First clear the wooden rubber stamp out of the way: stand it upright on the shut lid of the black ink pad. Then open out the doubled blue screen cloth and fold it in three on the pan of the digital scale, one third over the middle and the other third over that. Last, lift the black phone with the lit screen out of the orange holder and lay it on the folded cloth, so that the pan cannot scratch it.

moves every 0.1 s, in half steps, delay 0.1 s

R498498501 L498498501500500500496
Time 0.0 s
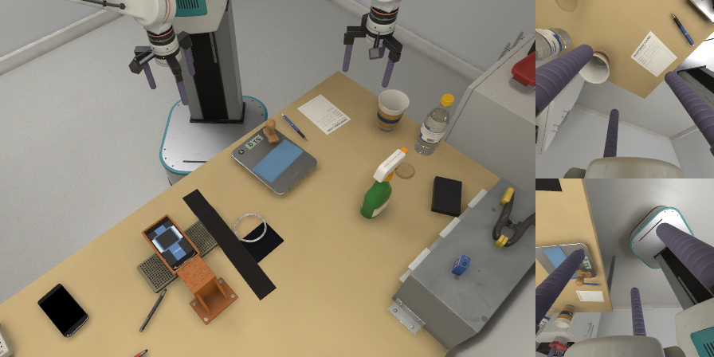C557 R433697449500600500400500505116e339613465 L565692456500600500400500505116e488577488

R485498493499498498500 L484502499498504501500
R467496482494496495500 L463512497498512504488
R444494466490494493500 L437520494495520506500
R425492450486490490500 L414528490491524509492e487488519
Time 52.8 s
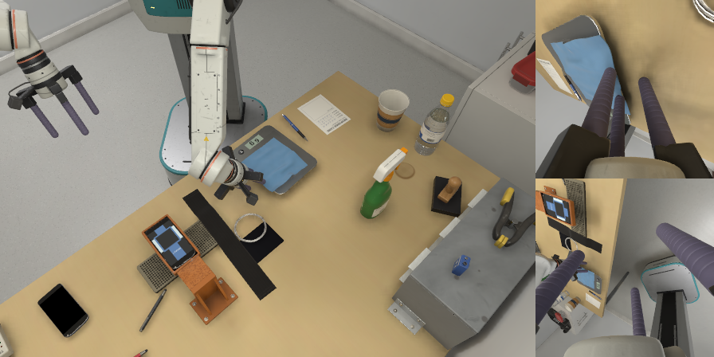C557 R378693410529591469405522476116e288631498 L486747404537585538440553440040e470623451

L512500513
L511498512502500499500
L510492507507500495500
L506486505512500489500
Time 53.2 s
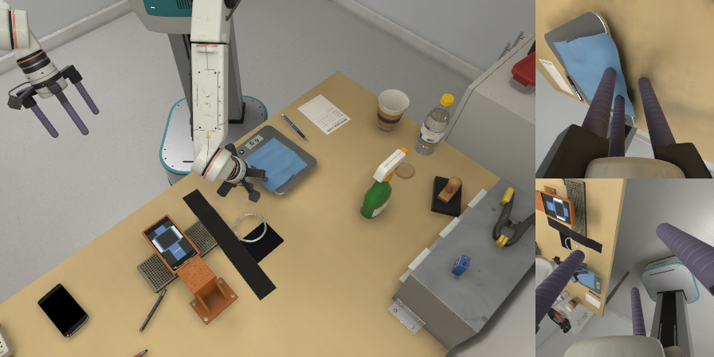C557 R378693410529591469405522476116e288631498 L488747407539584538440554441040e470623451

L503480505518500480500
L505478507523500476495
L508480511520500480500
L514486512511500487476
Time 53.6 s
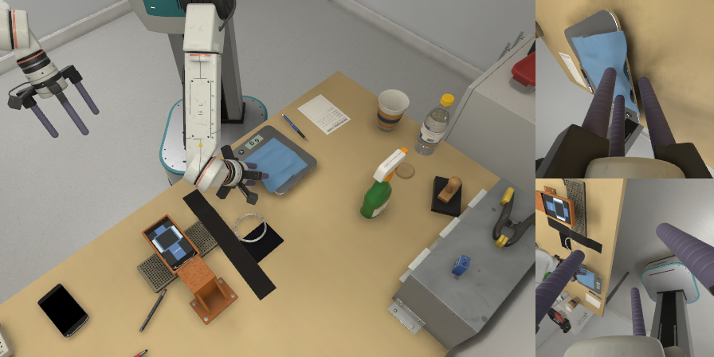C557 R378693410529591469405522476116e288631498 L489743407548574547448568448040e465630450

L513498511497500502500
L507504507484500516483
L502506503483500517500e530460508
L498504501488500514500
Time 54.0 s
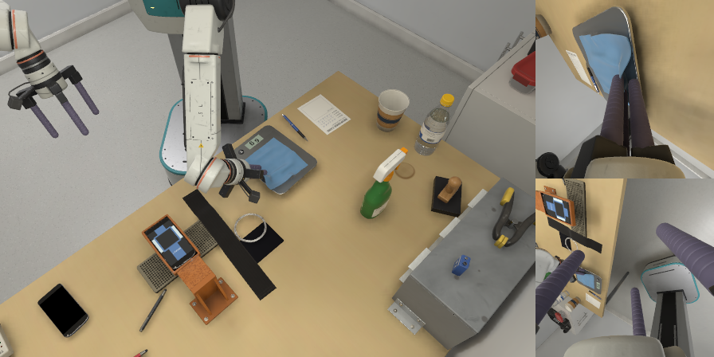C557 R378692410529591469405522476116e288631498 L491743409547576546446565447009e468624451

L500504500493500507500
hold
L501498502
hold
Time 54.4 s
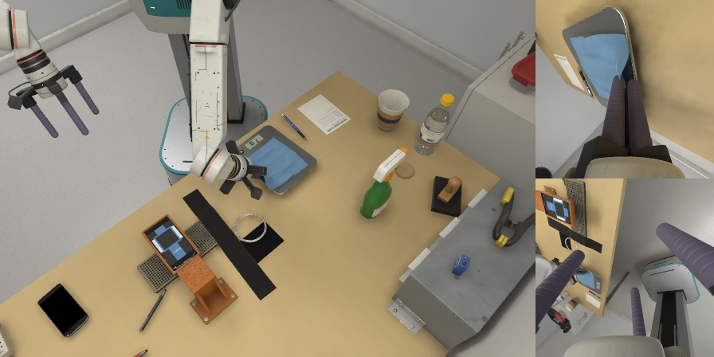C557 R378693410529591469405522476116e288631498 L490744409543580542443561444009e469623452

hold
L502498503498500501500
L503494505495500506500
L507488507489500513500
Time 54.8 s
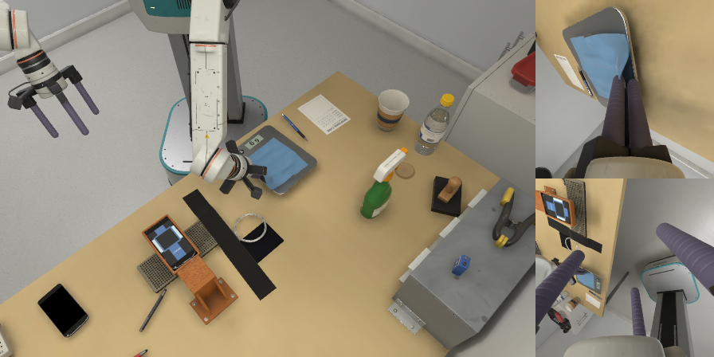C557 R378693410529591469405522476116e288631498 L490743409543580542443560444009e469622452

L513484511483500517500
L515482514479500522500
L512484513476500525500
L512486513476500525500
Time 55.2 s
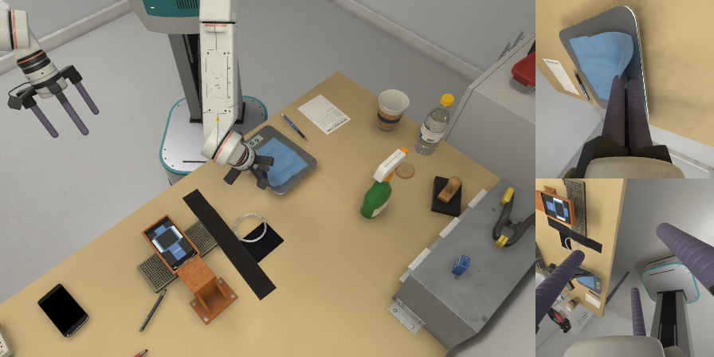C557 R378693410529591469405522476116e288631498 L492740411533589532437546438009e476610457

L514488512477500524500
L515492514479500522500
L512496513484500519500
L507496510488500514500
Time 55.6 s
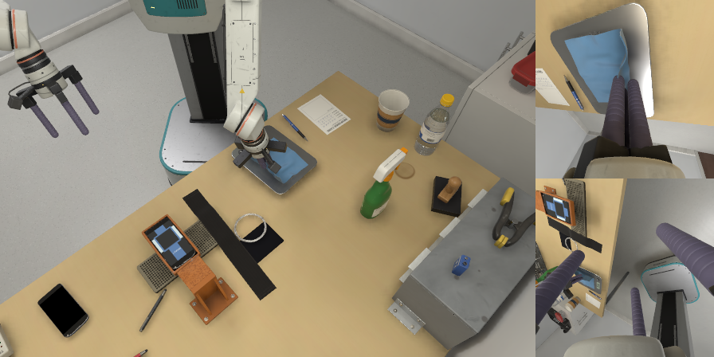C557 R378693410529591469405522476116e288631498 L495738413516598515430522432009e489598465

hold
hold
L501498502
hold
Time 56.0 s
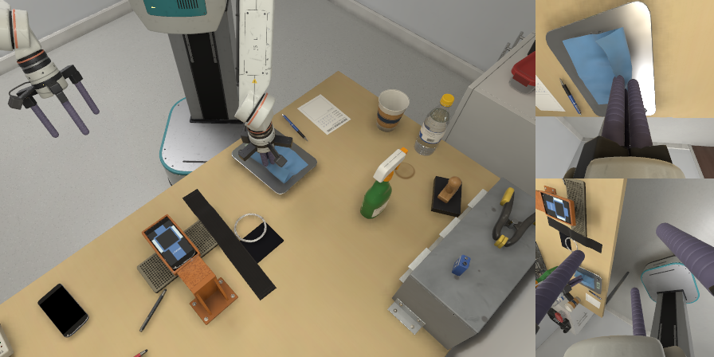C557 R378693410529591469405522476116e288631497 L496738414510599510429514431009e495596467

hold
hold
hold
hold
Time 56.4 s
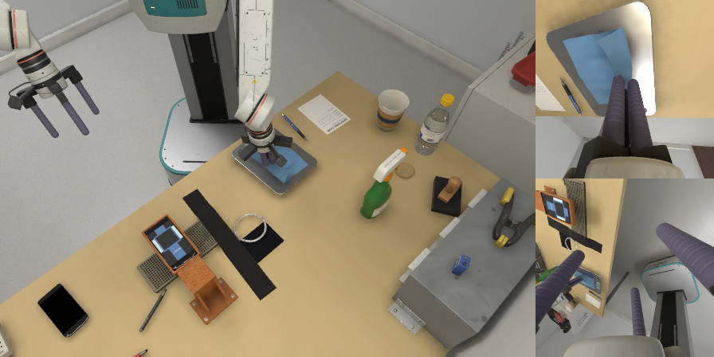C557 R378693410529591469405522476116e288631497 L496738414510599510429514431009e495596467

hold
hold
hold
L509500509495500503500
L515502514493500507500
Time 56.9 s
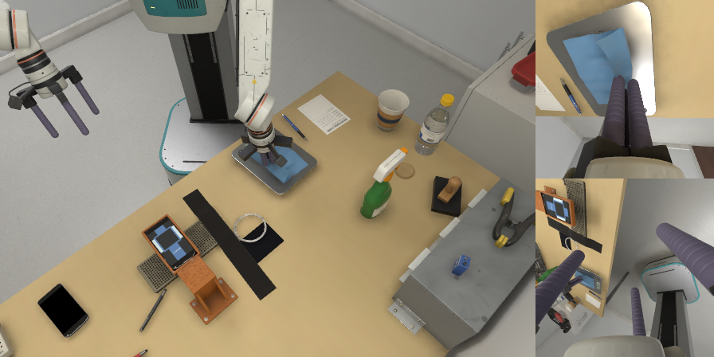C557 R378693410529591469405522476116e288631497 L496738415510599510429514431009e496595468

L517504517490500510500
L516508518490500510500
L516510518491500509500
L516514516493500507500
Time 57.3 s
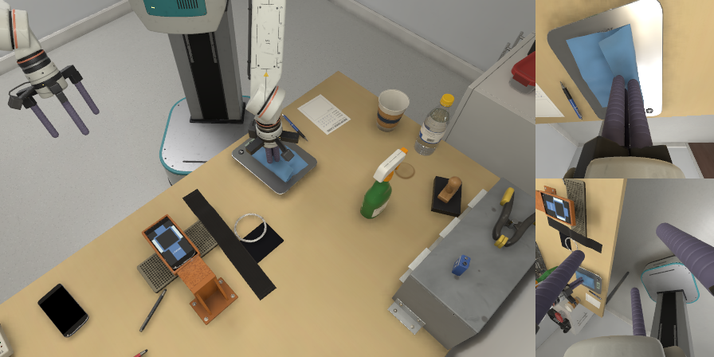C557 R378692410529591469405522476116e288631498 L499740418503600503429504430009e504593471

L514516512
L511516512
L506508508498500501500
L502502503
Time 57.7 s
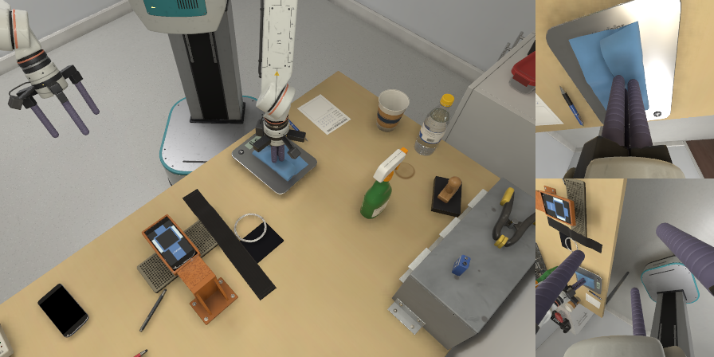C557 R378693410529591469405521476116e288631497 L502743420501600500429501430009e507595471

hold
hold
hold
L498498501
hold
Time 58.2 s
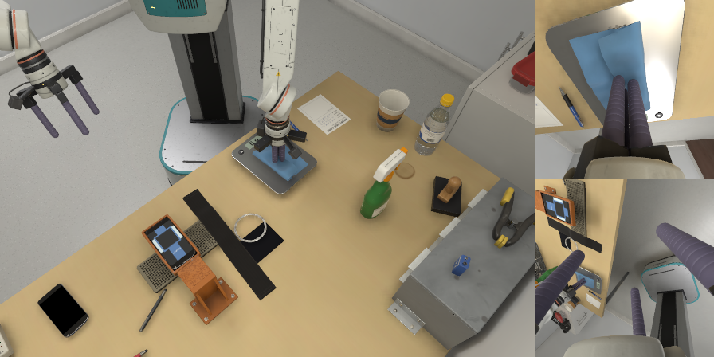C557 R378693410529591469405521476116e288631497 L502743421500600500429500430009e507595471

L498498501
hold
hold
hold
L505498507503500498518
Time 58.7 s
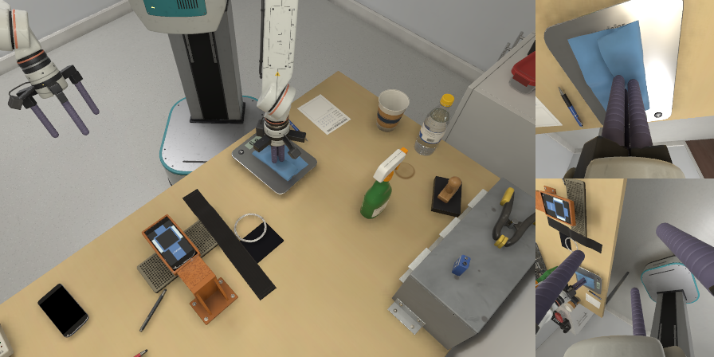C557 R378693410529591469405521476116e288631497 L502743421500600500429500430009e507595471

L510496510504500495540
L511496512504500495538
L510494510505500497523
L509482509498500501500
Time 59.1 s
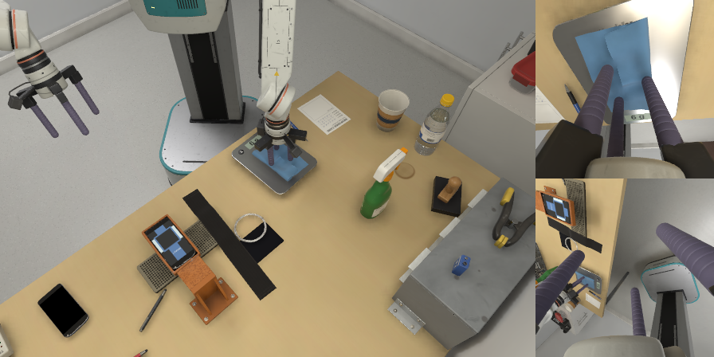C557 R378693410529591469405522476116e288631497 L504743423503600503429505430059e505594471

L503468508493500505527
L494456516496500505500
L487450524498500504525e511468539
L486456522e504472534
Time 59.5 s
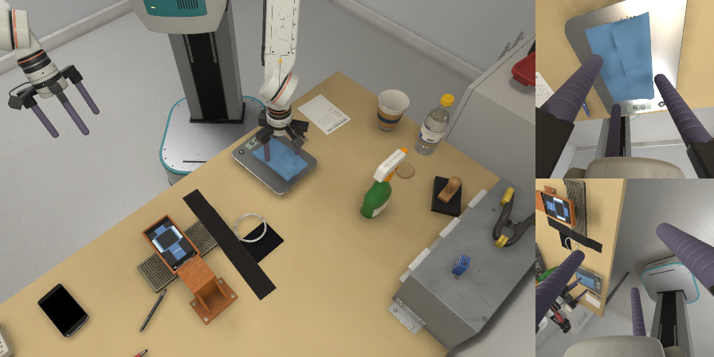C557 R378692410529591469405521476116e288631497 L503734426500600500429500430100e508587479

L490466517e498482521
L494482509e497492510
Le499502498
hold
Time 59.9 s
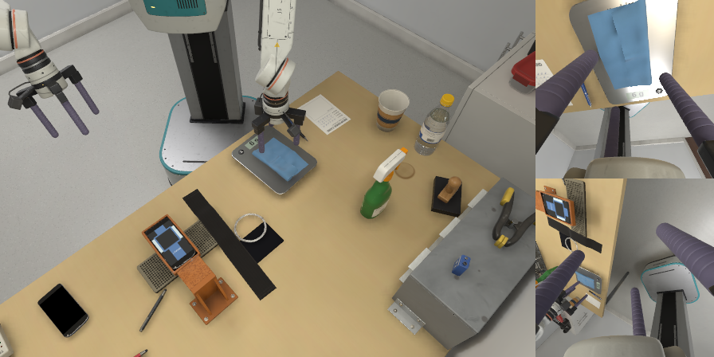C557 R378693410529591469405522476116e288631497 L501730428500600500429500430101e508584483

hold
L501516492500500500481
L502534482498500501460
L503546476498500501460
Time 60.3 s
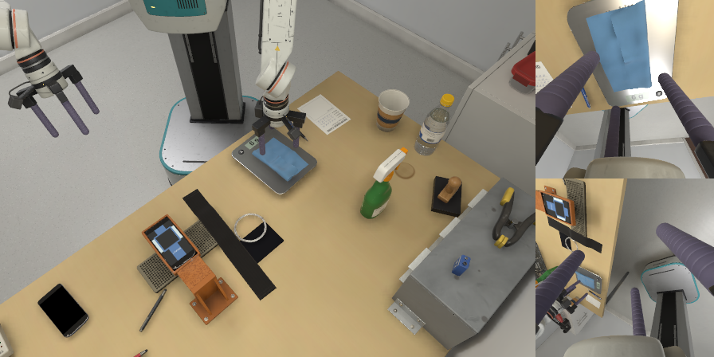C557 R378692410529591469405521476116e288631497 L502734426500600500429500430073e508587479

L504546475498500501481
L504538485498500501500
L501526494
L502520499
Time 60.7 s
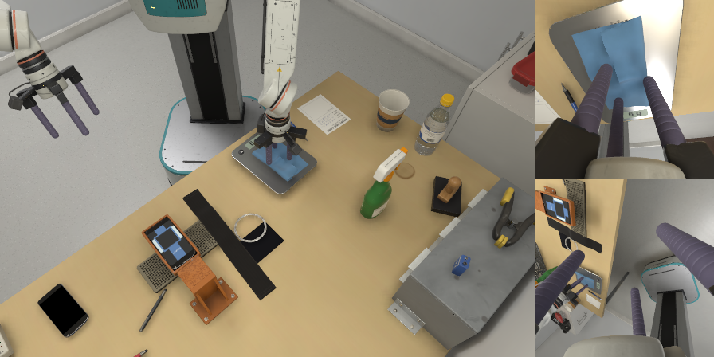C557 R378693410529591469405521476116e288631497 L502743421499600499429499430054e508594472

L501516502
L501510502
L502502503498500501512
L507500510
